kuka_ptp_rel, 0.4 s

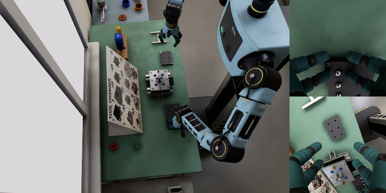R joints 47 73 -77 137 60 -80 -91, 302 -231 1047, 0 0 -100, -91 41 0, 56, tips 19 -36 131, 19 36 131, -19 36 131, -19 -36 131. L joints 37 51 -96 102 -140 56 68, 289 210 842, 0 -1 -100, 100 -2 0, 24, tips 19 20 110, 19 -20 109, -19 -20 109, -19 20 109. Torso joints 918. Base. Camera 482 577 2106, -1 -41 -91, -100 8 -2

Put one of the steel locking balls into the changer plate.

R: GRIP(55.7)
L: PTP_REL {A1 0.06, A2 -0.12, A3 0.04, A4 -0.16, A5 0.12, A6 0.01, A7 -0.10}
L: GRIP(12.7)
L: SET_thumb({thumb_x 0.0, thumb_y -5.9, thumb_z -0.1})
L: SET_index({index_x 0.0, index_y 5.5, index_z 0.0})
L: SET_middle({middle_x 0.0, middle_y 5.7, middle_z -0.2})
L: SET_ring({ring_x 0.0, ring_y -5.8, ring_z -0.3})
